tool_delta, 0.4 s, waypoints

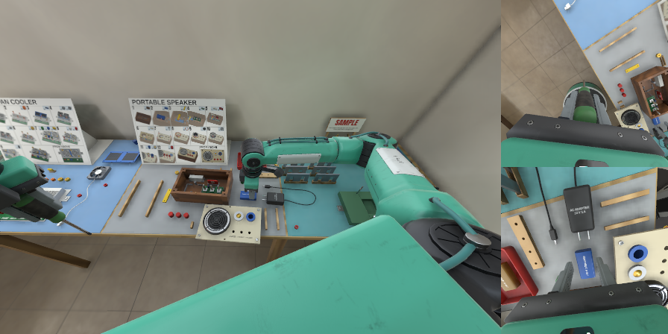R 8 564 368, 1 100 0, -8 0 -100, 45. L -456 342 172, -3 100 2, 68 1 73, 29. Base. Head -20 49. Camera 614, 0 75 66, 100 0 0

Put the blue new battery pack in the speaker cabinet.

R500500529 L500500500500500500471 B500500500 E500500
